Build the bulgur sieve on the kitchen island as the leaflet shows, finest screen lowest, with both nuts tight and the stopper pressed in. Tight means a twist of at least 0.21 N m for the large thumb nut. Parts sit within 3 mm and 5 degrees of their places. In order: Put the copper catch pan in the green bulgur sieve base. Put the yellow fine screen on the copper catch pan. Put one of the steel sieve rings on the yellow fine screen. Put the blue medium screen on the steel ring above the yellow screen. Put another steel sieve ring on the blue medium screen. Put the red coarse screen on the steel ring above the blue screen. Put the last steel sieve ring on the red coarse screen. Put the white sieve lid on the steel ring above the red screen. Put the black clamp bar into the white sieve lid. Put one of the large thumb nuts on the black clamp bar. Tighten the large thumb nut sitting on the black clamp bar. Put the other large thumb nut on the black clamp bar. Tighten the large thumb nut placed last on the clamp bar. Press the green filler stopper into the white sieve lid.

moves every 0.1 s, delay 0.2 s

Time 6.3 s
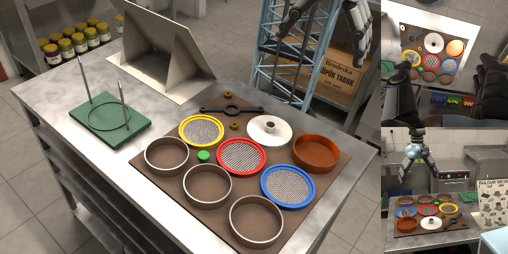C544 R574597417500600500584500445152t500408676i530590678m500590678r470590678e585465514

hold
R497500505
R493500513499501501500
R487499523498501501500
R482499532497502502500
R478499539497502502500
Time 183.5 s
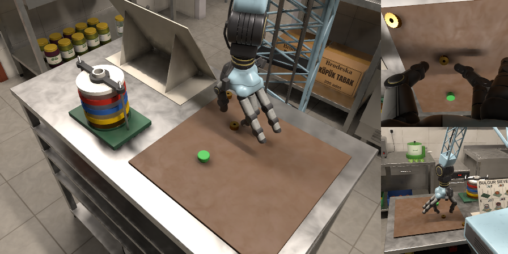C544 R533664431500600500565500424059t500452676i530625657m500534678r470624658e549490478

R500503500500496500500t500503499i500498502m500493499r500499500
R500502500500496500500t500502500i500500501m500499500r500501499
R500503500500496500500t500505500m500501500
R500503500500496500500t500505500
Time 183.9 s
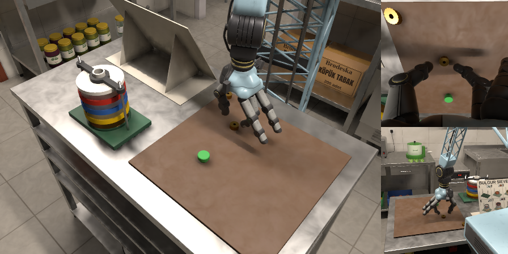C544 R533666432500600500570501428047t500460676i530625657m500531678r470623659e548491477

R500503500500496500500t500502499m500497499
R500503500500496500500t500505499i500498502m500491498r500499501
R500503500500496500500t500502500i500502498m500501500r500503497
R500503500500496500500i500502498m500504501r500503497
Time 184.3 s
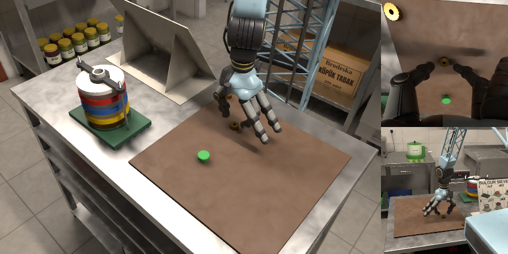C544 R533667431500600501574501432043t500465676i530623658m500531678r470623659e547492477

R500503501500497500500r500503497
R500503501500497500500r500503497
R500503500500496500500i500503497
R500503500500496500500r500504496
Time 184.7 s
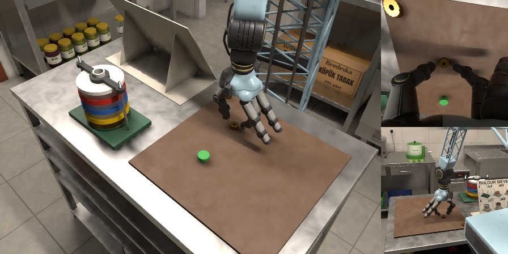C544 R533668431500600501577501436041t500467676i530623659m500531678r470622659e547493477

R500503500500496500500
R500503500500496500500
R500503500500496500500
R500503501500496500500
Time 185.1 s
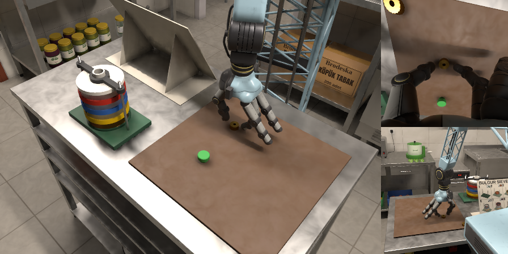C544 R533670431500600501580501441041t500467676i530622659m500531678r470622659e546494476

R500502501
hold
hold
R500501500
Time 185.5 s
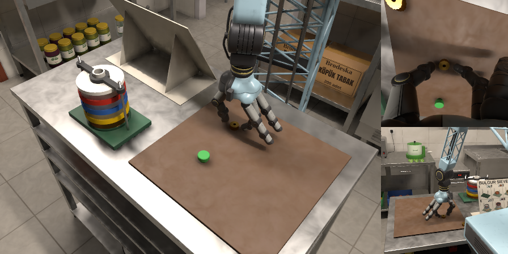C544 R533671432500600501583501445041t500467676i530622659m500531678r470622659e545495476

R500502499
R500503499
R500502500500499499500
R500502501
R499502501
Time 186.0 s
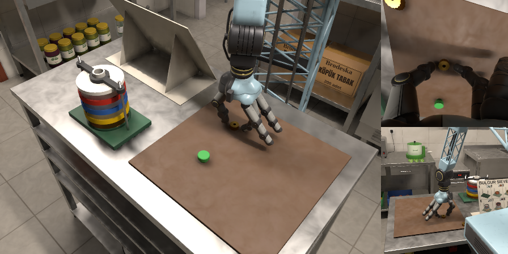C544 R533671431500600501583501445041t500467676i530622659m500531678r470622659e545496475

R500503500
R501503500
hold
R500502500
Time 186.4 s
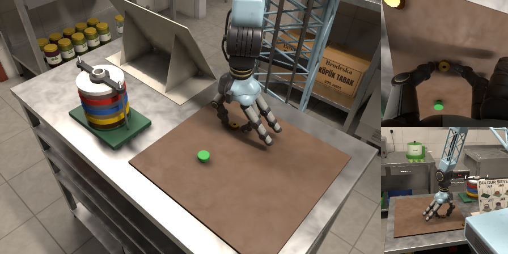C544 R533672431500600501584500445041t500467676i530622659m500531678r470622659e543497475

hold
Rt500499500
hold
Rt500503500i500502498m500497500r500503497
Rt500504500m500496500
hold
Rt500505500m500496500r500503497
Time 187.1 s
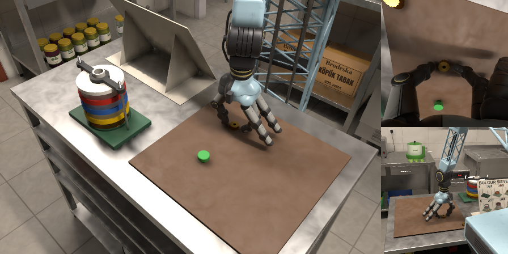C544 R533672431500600501584500445040t500467676i530622659m500530678r470622660e544497475

Rm500496500
Rt500504500m500496500
Rt500505500m500496500
Rm500496500
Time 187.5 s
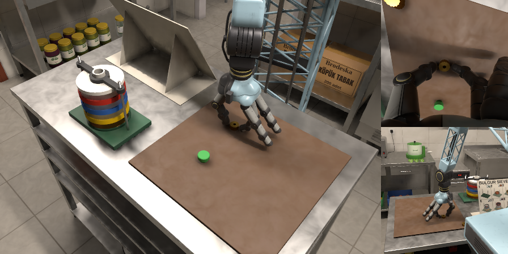C544 R533672431500600501584501445032t500470676i530621660m500526678r470621661e544497475

Rt500505500m500496500
R501502500499500499500t500505500m500496500
Rm500501500
Rt500502499m500497499
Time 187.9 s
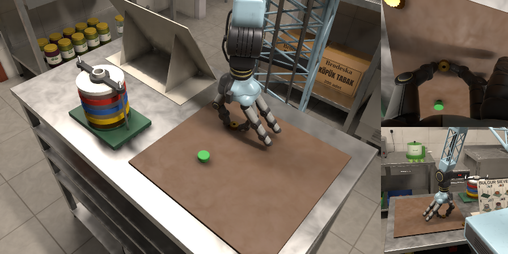C544 R533672431500600501584501445025t500473676i530621660m500522678r470621661e544497475

Rt500505498i500500499m500491497r500501499
Rt500508497i500496503m500486495r500496503
Ri500493506r500493505
Ri500494505r500493505
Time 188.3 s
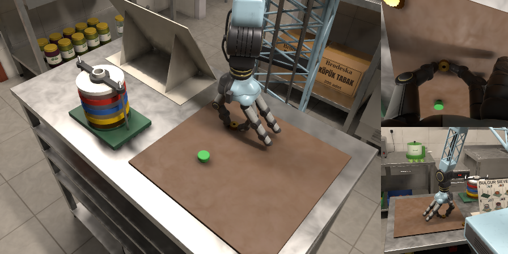C544 R533672431500600500584500445023t500474675i530619662m500521678r470620661e544497475

Rt500508498i500495503r500496503
Ri500496503r500499500
Ri500498501r500501499
R501501500
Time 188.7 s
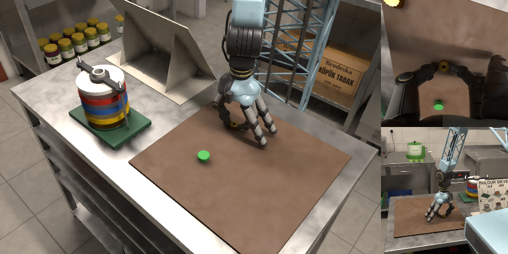C544 R533672431500600500584500445022t500475675i530609670m500520677r470607671e544497475

R501498500
R501495500i500497502r500504497
R501492500i500494503
R500490500
